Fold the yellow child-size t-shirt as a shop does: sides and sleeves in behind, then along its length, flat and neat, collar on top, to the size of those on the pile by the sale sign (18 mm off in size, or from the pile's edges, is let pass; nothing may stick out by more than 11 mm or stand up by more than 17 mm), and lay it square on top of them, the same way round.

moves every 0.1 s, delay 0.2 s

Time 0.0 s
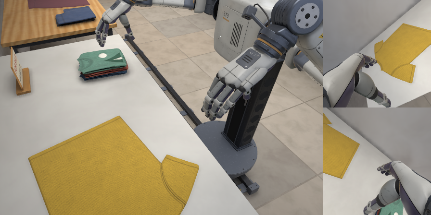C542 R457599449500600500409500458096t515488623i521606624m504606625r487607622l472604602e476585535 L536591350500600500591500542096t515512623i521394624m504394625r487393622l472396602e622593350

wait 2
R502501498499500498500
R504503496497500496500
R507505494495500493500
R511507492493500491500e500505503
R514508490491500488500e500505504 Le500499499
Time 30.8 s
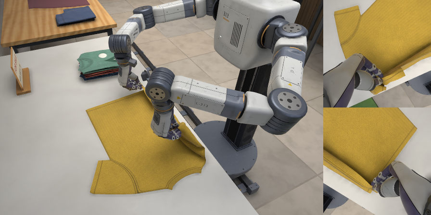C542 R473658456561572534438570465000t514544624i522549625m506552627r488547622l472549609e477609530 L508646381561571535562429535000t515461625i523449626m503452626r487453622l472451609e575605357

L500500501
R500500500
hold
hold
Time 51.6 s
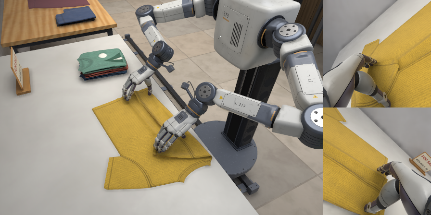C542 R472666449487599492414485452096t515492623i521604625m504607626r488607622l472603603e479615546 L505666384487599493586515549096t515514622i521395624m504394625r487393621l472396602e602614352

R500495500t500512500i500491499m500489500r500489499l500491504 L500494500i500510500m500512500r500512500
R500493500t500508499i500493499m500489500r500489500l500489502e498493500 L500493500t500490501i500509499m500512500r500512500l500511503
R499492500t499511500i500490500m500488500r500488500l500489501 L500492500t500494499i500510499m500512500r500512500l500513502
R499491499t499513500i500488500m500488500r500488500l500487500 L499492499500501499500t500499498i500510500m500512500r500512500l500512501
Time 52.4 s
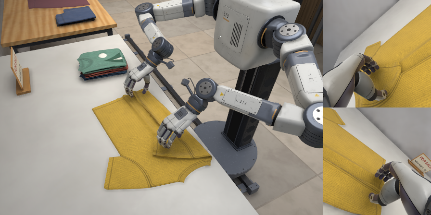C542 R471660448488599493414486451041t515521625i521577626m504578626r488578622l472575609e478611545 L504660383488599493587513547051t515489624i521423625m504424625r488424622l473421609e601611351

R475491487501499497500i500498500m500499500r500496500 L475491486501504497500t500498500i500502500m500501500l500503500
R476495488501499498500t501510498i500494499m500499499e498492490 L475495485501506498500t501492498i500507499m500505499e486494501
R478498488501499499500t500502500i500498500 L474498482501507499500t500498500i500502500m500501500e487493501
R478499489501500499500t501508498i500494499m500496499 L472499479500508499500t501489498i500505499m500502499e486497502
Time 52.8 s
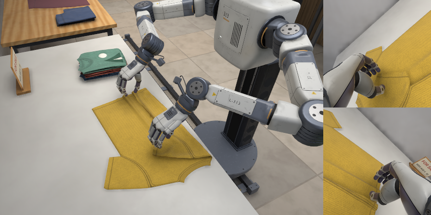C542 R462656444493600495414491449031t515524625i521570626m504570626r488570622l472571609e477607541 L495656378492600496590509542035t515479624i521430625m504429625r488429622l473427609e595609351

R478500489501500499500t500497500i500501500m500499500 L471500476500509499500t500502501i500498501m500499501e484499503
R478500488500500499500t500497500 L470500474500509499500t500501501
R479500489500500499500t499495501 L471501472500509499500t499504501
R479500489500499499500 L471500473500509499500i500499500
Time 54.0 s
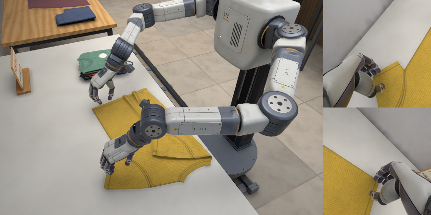C542 R438657431497600498415497447028t515525624i521568625m504568625r488568622l472571609e477606527 L463657353497600500600503508031t515476624i521431626m504430626r488430622l473428609e571608359

R491507496 L492507496
R492506496501500500500 L493506497500502499500
R495505497 L495504498
L498502499
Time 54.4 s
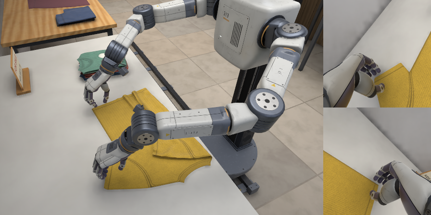C542 R433659429498600499415498447028t515525624i521568625m504568625r488568622l472571609e478606523 L459659351498600500600502504031t515476624i521431626m504430626r488430622l473428609e565609363

hold
hold
hold
R499501500 L500502500
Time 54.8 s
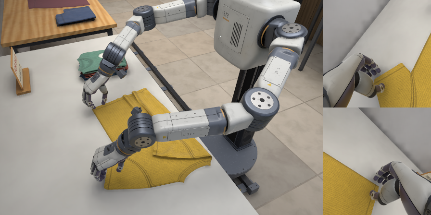C542 R432660428498600499415498447028t515525624i521568625m504568625r488568622l472571609e478607522 L457660350499600500600501503031t515476624i521431626m504430626r488430622l473428609e563610364

R499504500 L500504500
R500507500 L500506500500500501500
R500509500499500500500 L500508500
R500510500 L500510500
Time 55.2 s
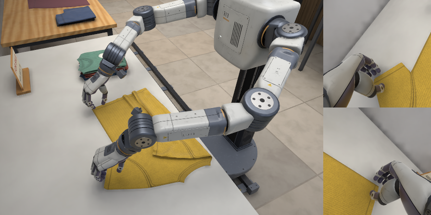C542 R432661428498600499415498447028t515525624i521568625m504568625r488568622l472571609e478608521 L458661350498600500600502503031t515476624i521431626m504430626r488430622l473428609e563610364

R500511500 L500511500
R500511500500500501500 L500511500500500501500
R500510500 L500510500
R500508500 L500507500
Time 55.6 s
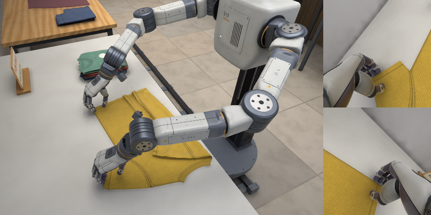C542 R432666428498600498415498447028t515525624i521568625m504568625r488568622l472571609e479610522 L458666350498600500600502503031t515476624i521431626m504430626r488430622l473428609e563613365

R500505500 L500505500
R500503500 L500503500
hold
hold
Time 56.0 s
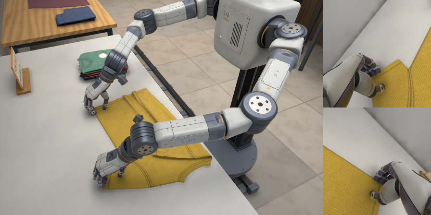C542 R432668428497600498415497447027t515525624i521568625m504568625r488568622l472571609e479611521 L458668350497600500600503503031t515476624i521431626m504430626r488430622l473428609e563614365

Rt500505500i500496500m500496500r500495500l500495500 Lt500495500i500506500m500506500r500505500l500505500
hold
Ri500496500m500496500r500495500l500495500 Lt500495500i500506500m500506500r500505500l500505500
Rt500504500i500496500m499496500r500495500l501495500 Lt500495500i500506500m500506500r500505500l500505500
Ri500496500m499496500r500495500l501495500 Li500506500m500506500r500505500l500505500
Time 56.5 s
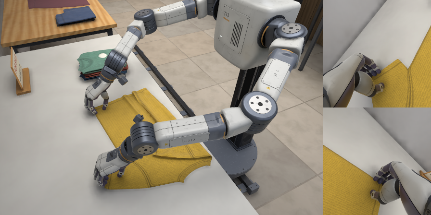C542 R432668428497600498415497447022t515528624i521565625m505565625r488565622l472567609e479611521 L458668350497600500600503503024t515473624i521435626m504435626r488433622l473431609e563614365

Rt500504500i500496500m500496500r500495500l500495500 Lt500496500i500506500m500506500r500505500l500505500
Rt500504500i500495500m500496500r500495500l500495500 Lt500495500i500507500m500506500r500505500l500505500
Rt500504500i500495500m500496500r500495500l500495500 Lt500495500i500507500m500506500r500505500l500505500
Rt500504500i500495500m500496500r500494500l500495500 Lt500495500i500507499m500506500r500505500l500505500
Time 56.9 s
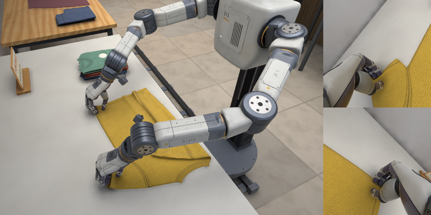C542 R432668428497600498415497447012t515532624i521560625m504560625r488558622l472560609e479611521 L458668350497600500600503503011t515468625i521443626m504443626r488440622l472438609e563614365

Rt500504500i500495500m500495500r500494500l500495500 Lt500494500i500508498m500506500r500505500l500505500
Rt500505500i500495500m500495500r500494500l500495500 Lt500494499m500506499r500505500l500505500
Rt500505500i500495500m500495500r500495500l500495500 Lt500492499r500505500l500506500
Rt500506500i500494499m500495500l500496500 Lt501492498m500502499r500506500l500506500
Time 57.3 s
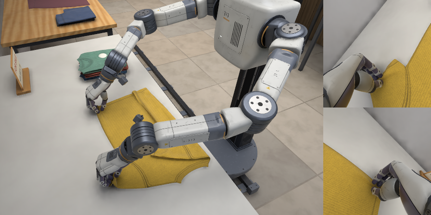C542 R432668428497600498415497447003t515536624i521554626m504555625r488551622l472554609e479611521 L457668350496600500600504503000t515465625i521449626m504449626r488446622l472444609e563614365

Rt500507499i500494498m500495500 Lt502484495i499508497m500504498
Rt501505499i499496499m500499500 Lt503476491i498513495m500507497
Rt501513496i499492497m501496498 Lt503474490i498514494m501508496
Rt502521492i498488495m501494496
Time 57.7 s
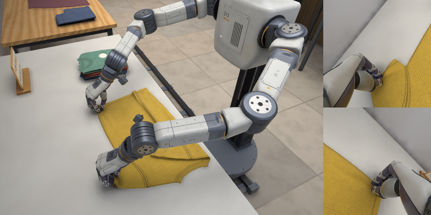C542 R432668428497600498415497447000t515537626i522551626m504552626r488547622l472550609e479611521 L457668350496600500600504503000t515463625i522450626m504450626r487452622l472450610e563614365

Rt503527489i498485494m501493496
hold
R499503500
hold
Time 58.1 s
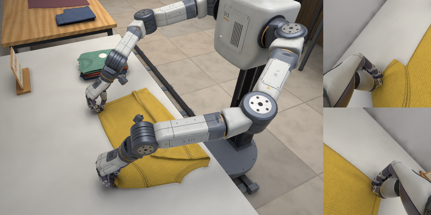C542 R432668428497600498415497447000t514538625i521552626m504551626r488547622l472549609e479611521 L458668350496600500600504503000t514463625i521449626m505451626r488453622l472451609e563614365

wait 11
R499501500 L500501499
R499498500 L499498499
R498496499 L498496499
R498494499 L498493499e499493499
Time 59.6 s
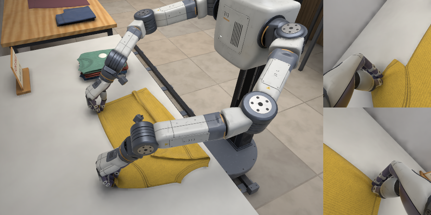C542 R432668428497600498415497447000t514538625i520551626m504551626r488547622l472549609e479611521 L458668350497600500600503503000t514463625i521449626m505451626r488453622l472451609e563614365

R498494498 L497493498
R497495498 L496493497
R495497497 L495496498
R493498496 L494497496
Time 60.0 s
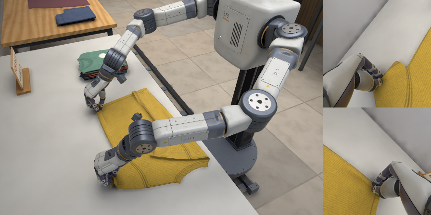C542 R431665428497600499415497447000t514538625i520551626m504551626r488547622l472549609e479610520 L456665349497600500600503503000t514463625i521449626m505451626r488453622l472451609e562612365

R493499496 L494498496
R495499497 L495499497
R497500498 L497500498
hold
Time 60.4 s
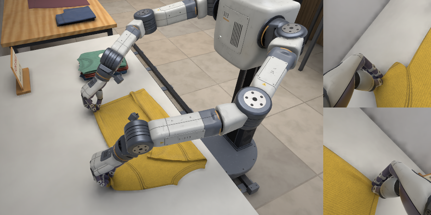C542 R428665426498600499415497447000t514538625i520551626m504551626r488547622l472549609e479610518 L454664348497600500600503503000t514463625i521449626m505451626r488453622l472451609e559611367

hold
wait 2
R500499501499501502500 L500496500498500501500
R501498501498501503500 L501492501497500503500
R502497501498501503500 L502489501496499504500
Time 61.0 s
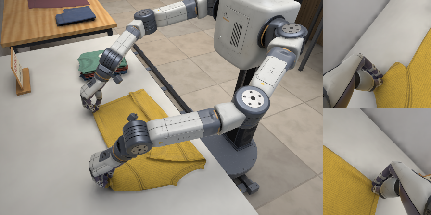C542 R428665426497600498415497447000t514538625i520551626m504551626r488547622l472549609e479610517 L454664348497600500600503503000t514463625i521449626m505451626r488453622l472451609e558611368

R502496500498500503500e498497505 L503489502496498503500
R502497501498500503500e498497507 L504488503496498503500
R502497502498500504500 L505488503495497504500
R503496502497500504500 L507488504495496504500
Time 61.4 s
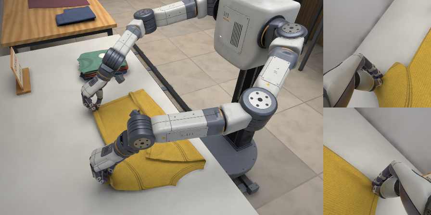C542 R428664426493600496415492448000t514538625i520551626m504551626r488547622l472549609e479610520 L454660348493600495600508504000t514463625i521449626m505451626r488453622l472451609e562610364

R504496502497500504500 L508487506495495505500
R504496503497500505500 L510486507495494505500
R505497503497500505500 L512487508495493504500
R506497504497500505500 L514487509495492504500e518493491
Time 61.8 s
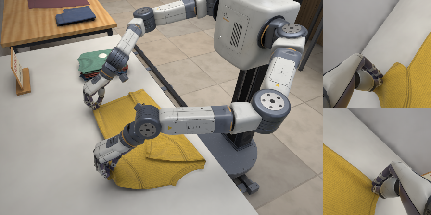C542 R429662427486599492415484449000t514538625i520551626m504551626r488547622l472549609e478610525 L457654350486598486598515510000t514463625i521449626m505451626r488453622l472451609e571608359

R507497505497500505500 L516488511494491505500
R509497505497500505500 L518489512494489505500
R509497505497500506500 L520490513495488504500
R509497505497500506500 L521491514496487504500
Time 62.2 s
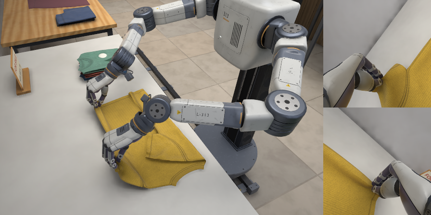C542 R431660428480597488417476450000t514538625i520551626m504551626r488547622l472549609e478611528 L462649353482596477596522518000t514463625i521449626m505451626r488453622l472451609e576606356

R510498506496500506500 L522492515496486505500
R511499507496500506500e501505512 L523494515496486505500
R511499507496500506500e501503512 L524496516496486505500
R511499506497500506500 L525498516496486505500
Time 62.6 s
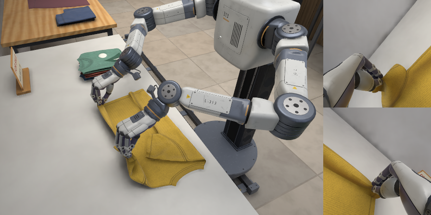C542 R436659430470594482420465451000t514538625i520551626m504551626r488547622l472549609e478614535 L472645359480592466588532536000t514463625i521449626m505451626r488453622l472451609e582608354

R511501507497500505500 L526501516496486504500
R511502507496500505500 L526503516497487504500
R511501507496500506500 L525505516497489505500
R510501506497500506500 L524506516498490505500e499507502
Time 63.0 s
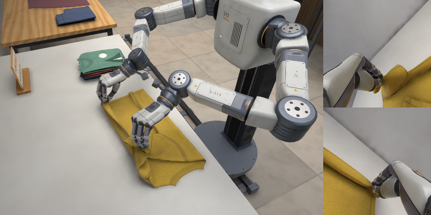C542 R440659433463590477423456454000t514538625i520551626m504551626r488547622l472549609e479616540 L483643365481588457576541550000t514463625i521450626m505451626r488453622l472451609e583611355

R510502505497500506500 L523508515498491505500e499508502
R510503506496500506500 L521509514498491506500e498510503
R509504506496500506500 L520511513498492506500
R508504505497500505500 L518511512498494506500
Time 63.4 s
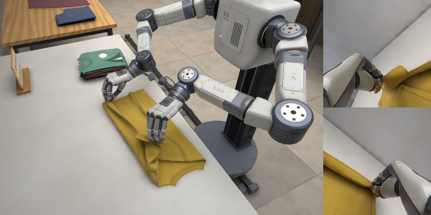C542 R444659436455585473427447456000t514538625i520551626m504551626r488547622l472549609e481620543 L493645372479585451564549559000t514462625i521450626m505451626r488453622l472451609e583615356

R507504504497500505500 L517513510498495505500
R507503503498500504500 L515513508500496505500
R505504503499500502500 L513514507501497504500
R504504503499500501500 L511513506502498504500
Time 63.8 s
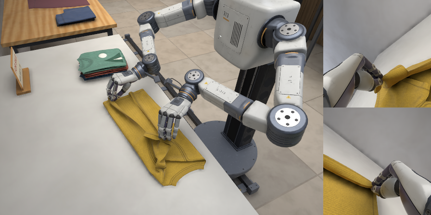C542 R447660438449580469432440459000t514538625i520551626m504551626r488547622l472549609e482624546 L500650376476582447554556563000t514462625i521450626m505451626r488453622l472451609e584620357

R504504502 L509513505502499503500
R503503502 L507512504502499503500
R502503501 L506512503502500503500e504503500
R501503501e499498500 L505512502502501503500
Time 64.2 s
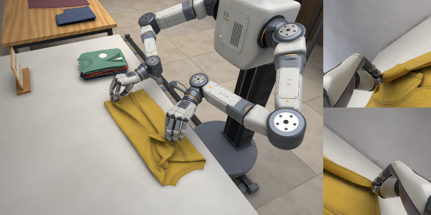C542 R449662438447579468432438460000t513538625i520550626m504551625r488547622l472549609e483626547 L505656379473582449549557565000t514462625i521450626m505451626r488453622l472451609e586624358

R501503501 L503510501502501502500
R500502500 L502510500502501502500
R500503500 L501509500502502502500
hold
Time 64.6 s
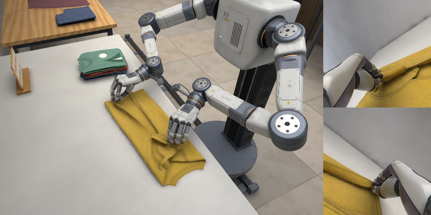C542 R449663439447579468432438460000t513538625i520550625m504551625r488547622l472549609e483625547 L506660380469582452548557567000t514462625i521450626m505451626r488453622l472451609e588625358

hold
L500500500
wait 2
L501500502
L502500503
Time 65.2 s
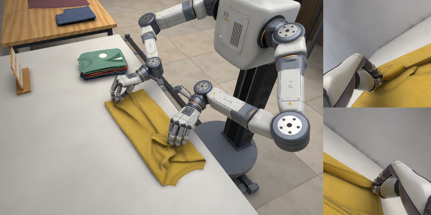C542 R449663439447579468432438460000t513538625i520550625m504551625r488547622l472549609e483626547 L506662380467582453548557567000t514462625i521450626m505451626r488453622l472451609e590625357

L503500505
L504500506
L504500506
L503500504
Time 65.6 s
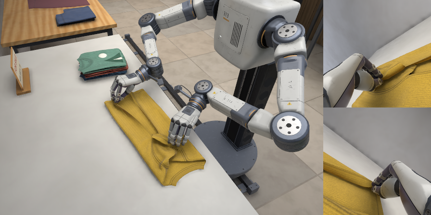C542 R449663439447579468432438460000t513538625i520550625m504551625r488547622l472549609e483626547 L507662381467582453548557567000t514462625i521450626m505451626r488453622l472451609e589626358

L502500502
hold
hold
hold
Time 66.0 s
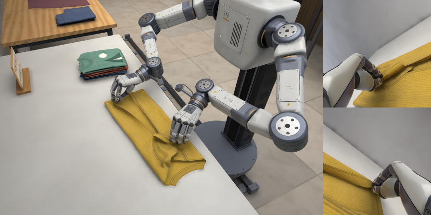C542 R449663439447579468432438460000t513538625i520549625m504551625r488547622l472549609e483626547 L508662382467582453548557567000t514462625i521450626m505451626r488453622l472451609e589626358

L498500499
L496501497
L495501496500501501500
L494501495500502501500
L494500493500502500500
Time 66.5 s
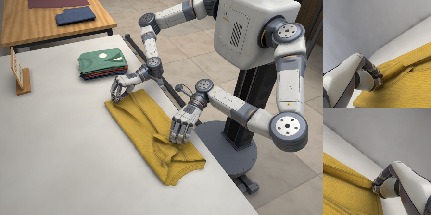C542 R449663439447579468432438460000t513538625i520549625m504551625r488547622l472549609e483626547 L507662382467582453548557567000t514462625i521450626m505451626r488453622l472451609e589626358

L493500492500502500500
L492501493500502500500
L492501493500502500500
L493501493
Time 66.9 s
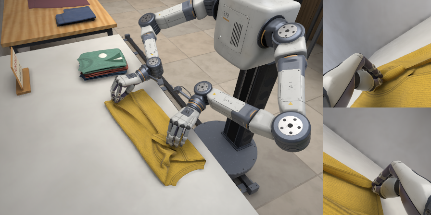C542 R449663439447579468432438460000t513538625i520549625m504551625r488547622l472549609e483626547 L505662379465582454550557565000t514462625i521450626m505451626r488453622l472451609e591625357

L494501494500501500500
L495501496500501500500
L496500497
L498500498500501500500
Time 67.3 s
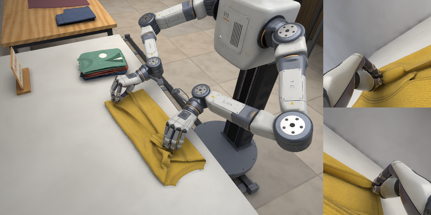C542 R449663439447579468432438460000t513538625i520549625m504551625r488547622l472549609e483626547 L502663376465582455551557564000t514462625i521450626m505451626r488453622l472451609e591624357

hold
hold
hold
R500499500 L499495499499500499500e496495499
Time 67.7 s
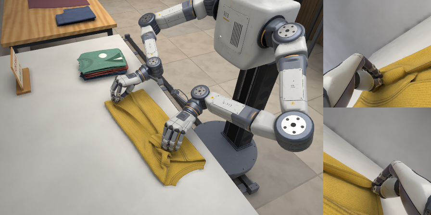C542 R449663439447579468432438460000t513538625i520549625m504551625r488547622l472549609e483626547 L501663376464582455552557564000t514462625i521450626m505451626r488453622l472451609e591624356

R499498500 L498490499498499498500
R498497499 L496486499497499497500
R498496499 L494484500496498496500
R497496498 L492482499496498495500
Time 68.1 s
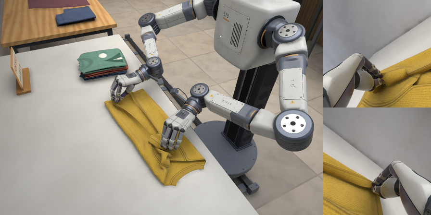C542 R449663439447579468432438460000t513538625i520549625m504551625r488547622l472549609e483625547 L500659375467582453553557563000t514462625i521450626m505451626r488453622l472451609e589622356

R496496498 L491481497496499494500
R495495497501500499500 L489479494498502493500
R494495496502500497500 L487478492500505492500e496482496
R493495495503500496500 L484478490502507491500e497478495
